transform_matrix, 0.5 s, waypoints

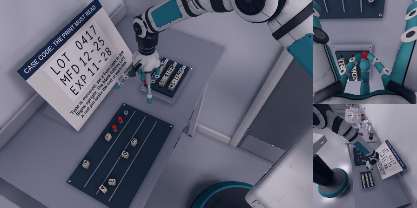R 686 69 73, -3 9 -100, 83 -55 -7, 86, tips 0 -119 127, 112 -36 129, 9 10 148, 13 -17 94, -12 -6 148. Base. Camera 194 454 849, 41 -37 -83, -66 -75 0
matrix: 0.552 0.833 -0.032 0.686 0.832 -0.548 0.086 0.069 0.054 -0.074 -0.996 0.073; gripper: 0.086; thumb: 0.000 -0.119 0.127; index: 0.112 -0.036 0.129; middle: 0.009 0.010 0.148; ring: 0.013 -0.017 0.094; little: -0.012 -0.006 0.148
base: 0.000 0.000 0.000

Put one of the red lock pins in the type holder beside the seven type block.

matrix: 0.552 0.833 -0.031 0.693 0.832 -0.548 0.082 0.040 0.051 -0.072 -0.996 0.051; gripper: 0.071; index: 0.112 -0.037 0.129; middle: -0.001 0.001 0.141; little: -0.001 0.001 0.141
